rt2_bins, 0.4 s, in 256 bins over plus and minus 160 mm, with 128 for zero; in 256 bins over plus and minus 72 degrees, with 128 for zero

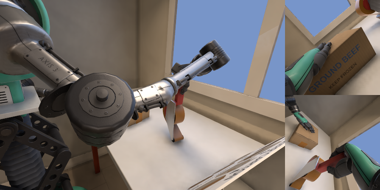R 520 -320 257, 30 25 -92, 30 89 34, 19, tips 15 29 124, 21 63 125, 4 64 126, -12 60 121, -28 60 109. L 441 48 46, 45 -15 -88, -85 25 -47, 28, tips 51 -105 74, 27 -143 96, 4 -153 102, -18 -145 98, -40 -123 85. Base. Camera 40 -648 435, 61 72 -34, 76 -64 1

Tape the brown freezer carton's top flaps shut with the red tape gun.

0 133 126 111 128 128 128 243 129 126 129 128 130 129 128 128 128 128 129 128 128 128 128 128 128 128 128 128 128 182 128 128 128 128 129 129 128 128 128 128 127 127 128 128 128 128 128 128
